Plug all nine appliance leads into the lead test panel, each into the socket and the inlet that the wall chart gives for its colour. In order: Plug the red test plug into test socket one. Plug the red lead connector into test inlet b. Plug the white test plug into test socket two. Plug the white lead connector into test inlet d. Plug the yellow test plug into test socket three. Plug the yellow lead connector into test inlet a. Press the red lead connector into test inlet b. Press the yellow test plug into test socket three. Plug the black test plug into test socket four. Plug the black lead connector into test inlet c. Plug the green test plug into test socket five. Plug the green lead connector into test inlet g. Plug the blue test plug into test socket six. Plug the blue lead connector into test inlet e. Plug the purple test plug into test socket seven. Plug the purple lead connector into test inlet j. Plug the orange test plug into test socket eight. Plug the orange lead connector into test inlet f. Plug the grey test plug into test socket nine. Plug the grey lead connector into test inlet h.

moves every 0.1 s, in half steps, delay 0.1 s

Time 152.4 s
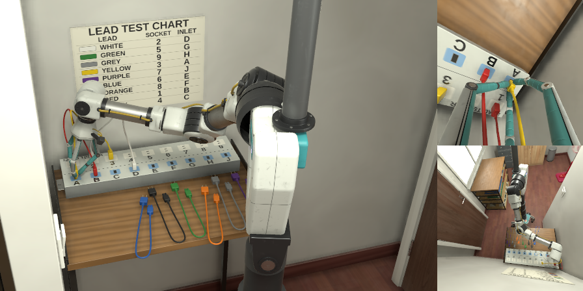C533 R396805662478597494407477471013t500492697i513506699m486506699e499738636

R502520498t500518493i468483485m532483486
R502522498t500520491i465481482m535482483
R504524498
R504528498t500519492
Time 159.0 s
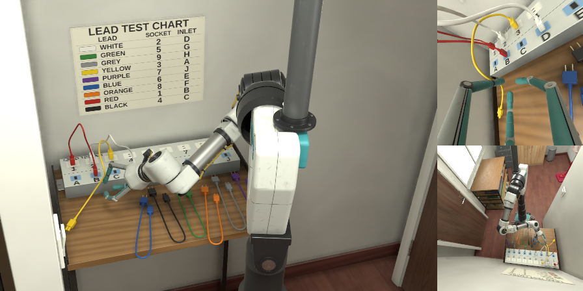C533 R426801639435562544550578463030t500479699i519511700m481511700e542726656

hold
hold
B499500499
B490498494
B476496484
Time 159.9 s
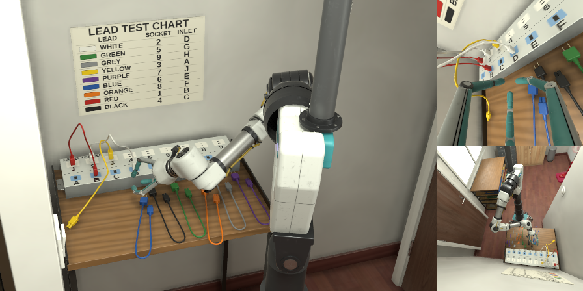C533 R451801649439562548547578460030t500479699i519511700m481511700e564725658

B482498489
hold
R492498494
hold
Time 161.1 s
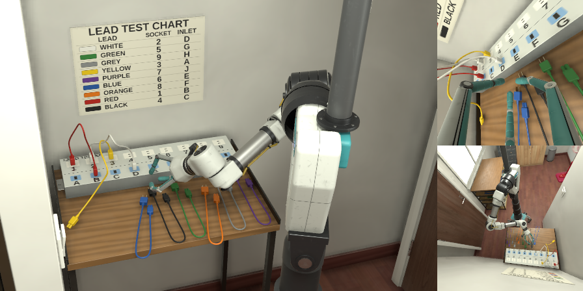C533 R461801653440562550546578458030t500479699i519511700m481511700e578726658

B530508517
B539511523
B539511522
B529508517
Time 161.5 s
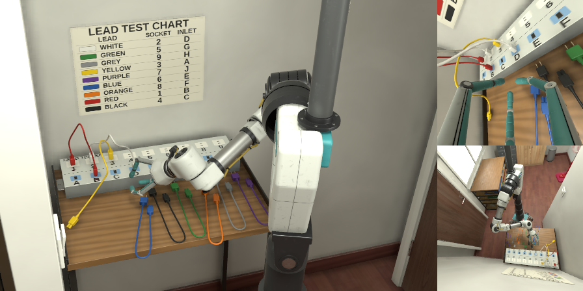C533 R442801646438562547548578461030t500479699i519511700m481511700e562726657

hold
hold
hold
hold
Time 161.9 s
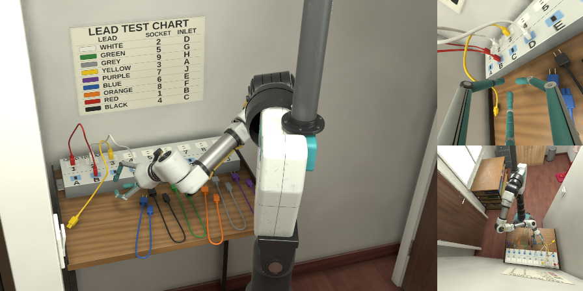C533 R435801641437562546549578462030t500479699i519511700m481511700e550726655

hold
hold
hold
R509486468t500497500i502501500m498501500
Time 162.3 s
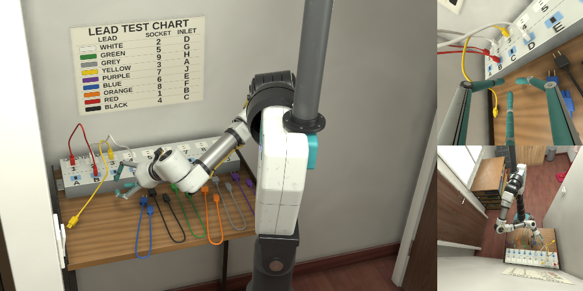C533 R434801642437562546549578462030t500479699i519511700m481511700e551726655

R513478442496502502500
R512470422478516515500
R508470424455534529500
R501474436435550540500
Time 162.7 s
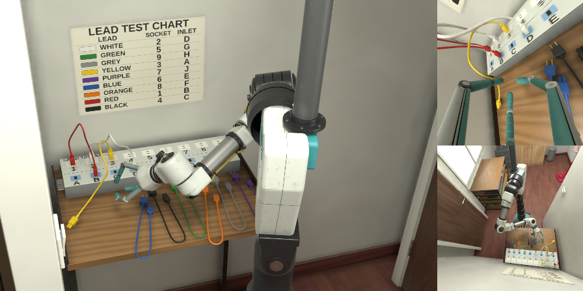C533 R436798634436563545545577455034t500476699i520512700m479512700e551729653

R493480450423560544500
R491484462417564544500
R489488468415566544500
R489488474415566542500e554564425
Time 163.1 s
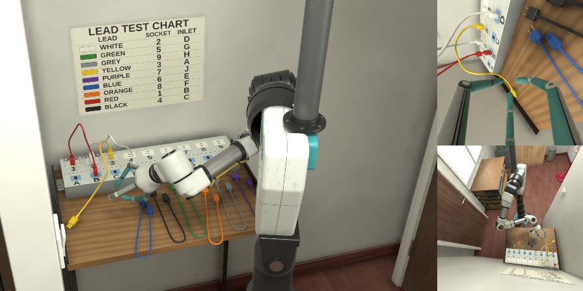C533 R435796625435566538506554416035t500476699i520512700m479512700e557738646

R487490476413566540500
R488490480413566536500
R486492482413568534500
R484492484413568530500
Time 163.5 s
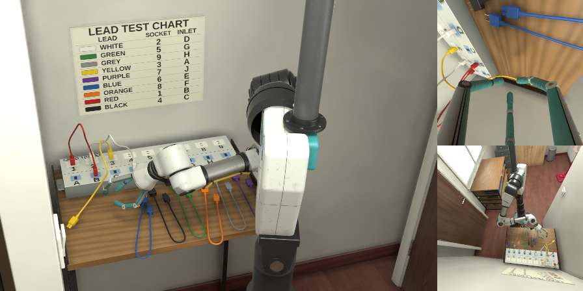C533 R433795621433569529464504407035t500476699i520512700m479512700e565749632

R482496484413570528500
R482494484413570526500
R482496486410570522500
R484496488410570520500
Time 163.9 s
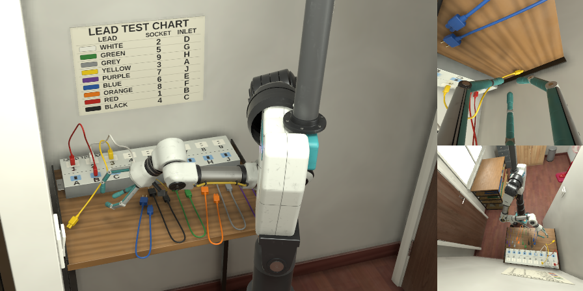C533 R430794618432571520435455438035t500476699i520512700m479512700e567760615

R482498490410570518500
R480498490410570514500
R480500490410570510500
R480500492410572508500
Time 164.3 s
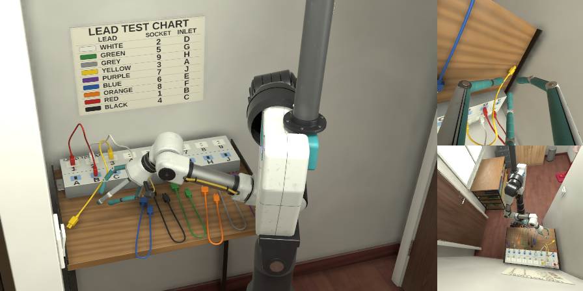C533 R427794616432572509427432498035t500476699i520512700m479512700e563768596

R482500492410572506500
R482500492410572502500
R482502494410570500500
R480504494410570498500
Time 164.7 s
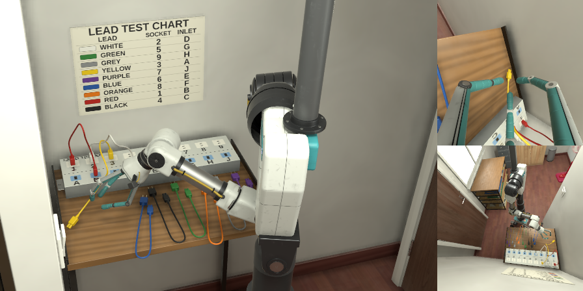C533 R423795614432573499441446559035t500476699i520512700m479512700e552773578

R480504496410572494500
R478504497410572492500
R478506499410572488500
R476508499410570486500
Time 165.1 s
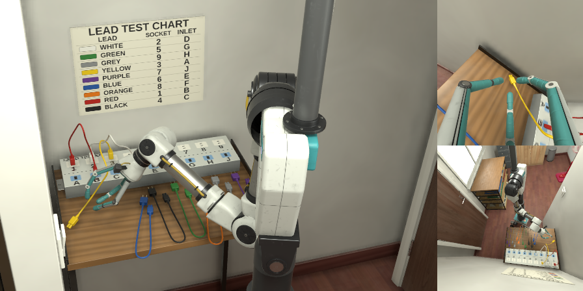C533 R419796613432572489473489596035t500476699i520512700m479512700e537772565

R476508501412570484500e415482478
R474510501412570480500e428484496
R474512503411570478500e440486511
R472514507411570476500e428480508
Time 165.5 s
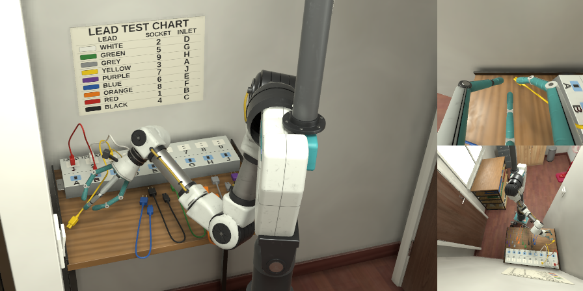C533 R415798612433571479513540591035t500476699i520512700m479512700e523770559

R468520509415568474500e418474504
R458532513431554478500
R450544517452538483500
R453550523474520491500
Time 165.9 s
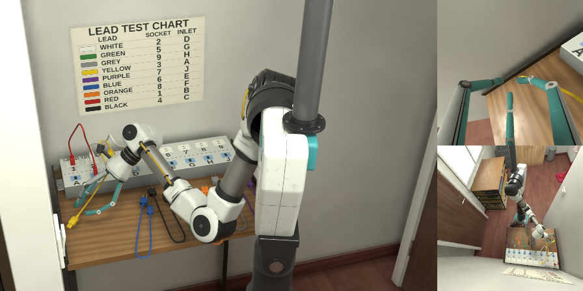C533 R409802614434569470548569554035t500476699i520512700m479512700e510766559

R463544523
R478530517498504498500
hold
R498502500
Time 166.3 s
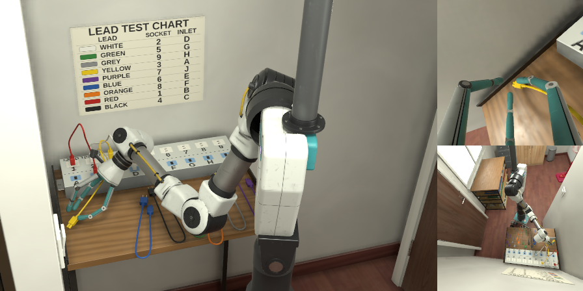C533 R402809617434568469553572545035t500476699i520512700m479512700e504764564

hold
hold
R498510498t500499500i502501499m499501499
R494522500500500498500
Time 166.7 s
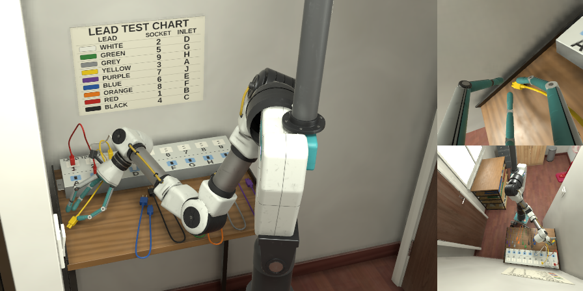C533 R402809617434569470553572545035t500476699i521512700m479512700e504764564

R490538498t500499500i501501500m499501500
R486542498
R490534496
R494520496
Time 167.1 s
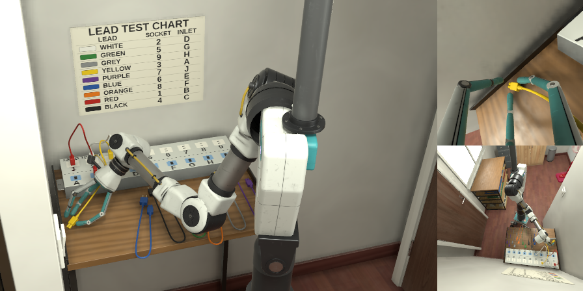C533 R400816617435569469554571545038t500475699i522513700m478513700e503764565

hold
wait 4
R502500498
R502500500
Rm499501500
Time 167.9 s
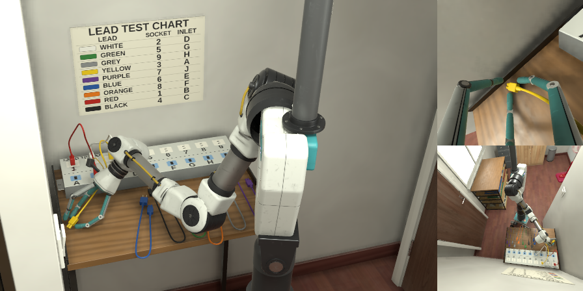C533 R399818617435569469554571545037t500475699i522513700m478512699e503764566

Rm499502500
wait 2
Rt500506500i495497500m505499501
Rt500511500i490494500m510496501
Rt500511500i490494500m510495500
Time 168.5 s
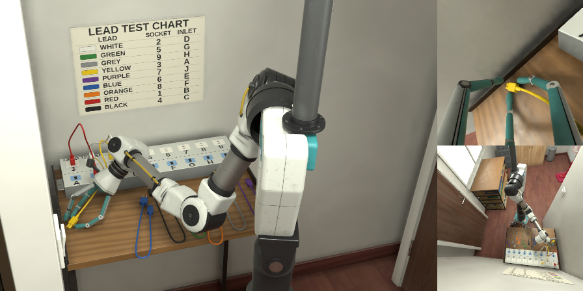C533 R399818617435569469554571545035t500477699i521512700m479511699e503764566

Rt500502499i496498498m503498498
Rt500504497i490496495m509496495
Rt500510495i482491492m518491492
Rt500513495i479489491m522489491
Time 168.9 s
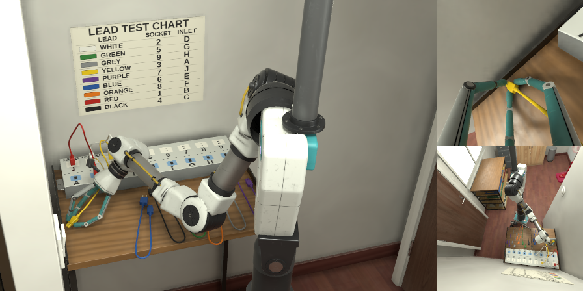C533 R399818617435569469554571545019t500486698i515507699m484507699e503764566

hold
Ri479492492
Ri479493492
hold
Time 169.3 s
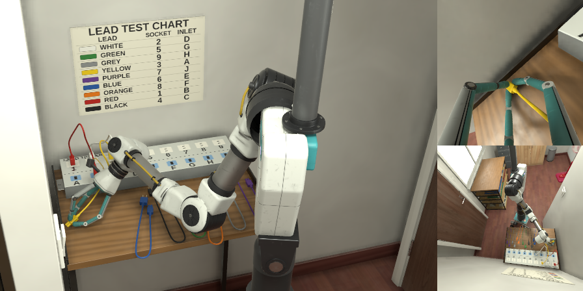C533 R399818617435569469554571545012t500492696i514504697m485504698e503764566

Rm522493491
R502494498
R502492498
R504482498
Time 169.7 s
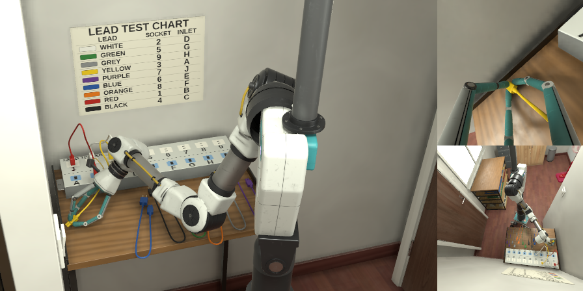C533 R399818617435569469554571545012t500492696i514504697m485504698e503764566

R506468498
R512448500506494502500m522493492
R520430502518480504500
R524426503532464507500i479494492
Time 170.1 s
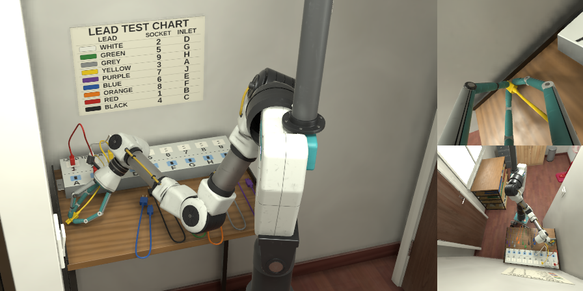C533 R400814617435569470554571546012t500492696i514504697m485504698e503764565

R522436505544450511500
R518450506548442513500
R512462504552436513500t500506498
R510466504552434513500
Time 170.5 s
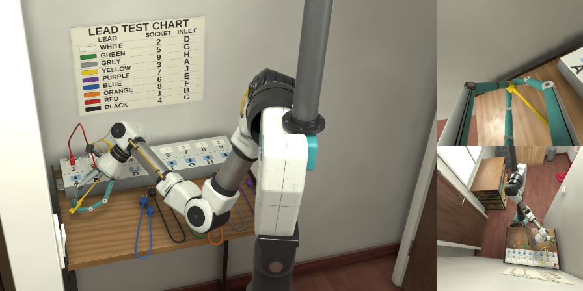C533 R404804618438572470536561571012t500492696i513504698m485504698e507765569

R508470504550432513500
R508470506550432513500
R506472508548432513500m523494492
R504476508548432513500
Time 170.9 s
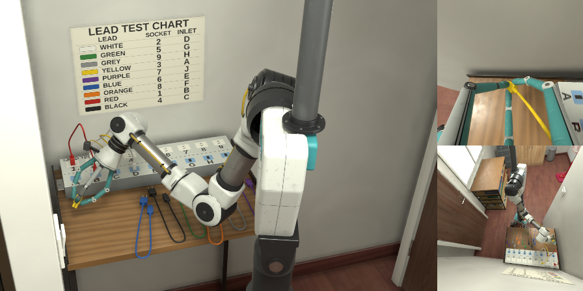C533 R405799619444577469501537593012t500492696i513504697m485504698e511767580

R502480508546430515500
R500482510544428515500m523494491
R500484514544428513500i479494492
R498482516542428513500
